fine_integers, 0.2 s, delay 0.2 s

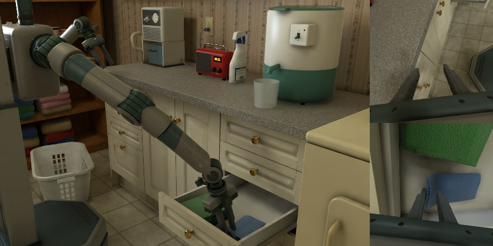R 430 -838 40, 23 -14 -96, 97 0 23, 28. L 526 234 512, 33 -39 -86, -89 -42 -15, 64. Camera -418 -1630 853, 59 74 -32, 78 -63 -1
42977,-83779,3974,20557,20130,983,2768,52580,23404,51212,24175,-15997,7543,6411

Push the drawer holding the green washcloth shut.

40934,-83187,8657,20597,20309,597,2768,52616,23405,51184,24160,-15981,7559,6411
